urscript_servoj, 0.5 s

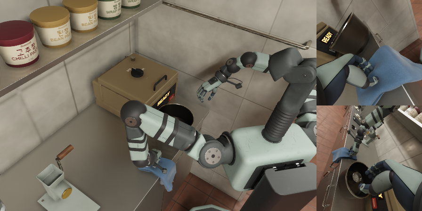R joints 111 18 91 95 50 -30 -93, 413 90 274, -2 10 -99, -17 98 10, 28, tips 13 19 105, 17 60 105, 3 59 106, -10 60 102. L joints 144 52 -57 135 -44 4 -110, 253 354 25, 0 -1 -100, -85 52 0, 20, tips 13 -24 104, 17 -56 105, 3 -57 105, -10 -53 102. Torso joints 773. Camera -389 519 1086, 69 -17 -71, -19 -98 5
servoj([1.9294, 0.3191, 1.5877, 1.6625, 0.8645, -0.5299, -1.6197]) # right
rq_move(165) # right
set_thumb([0.013, 0.019, 0.105]) # right
set_index([0.017, 0.060, 0.105]) # right
set_middle([0.003, 0.059, 0.106]) # right
set_ring([-0.010, 0.060, 0.102]) # right
servoj([2.5210, 0.9115, -0.9906, 2.3628, -0.7674, 0.0637, -1.9150]) # left
rq_move(190) # left
set_thumb([0.013, -0.024, 0.104]) # left
set_index([0.017, -0.056, 0.105]) # left
set_middle([0.003, -0.057, 0.105]) # left
set_ring([-0.010, -0.053, 0.102]) # left
set_torso([0.773])

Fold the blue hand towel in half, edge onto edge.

servoj([1.9295, 0.3170, 1.5869, 1.6594, 0.8646, -0.5308, -1.6205]) # right
rq_move(166) # right
set_thumb([0.013, 0.018, 0.104]) # right
set_index([0.018, 0.060, 0.105]) # right
set_middle([0.003, 0.060, 0.105]) # right
servoj([2.5191, 0.9011, -0.9664, 2.2540, -0.7514, -0.0069, -1.8196]) # left
rq_move(189) # left
set_thumb([0.013, -0.023, 0.104]) # left
set_index([0.017, -0.056, 0.106]) # left
set_middle([0.003, -0.058, 0.105]) # left
set_ring([-0.010, -0.052, 0.102]) # left
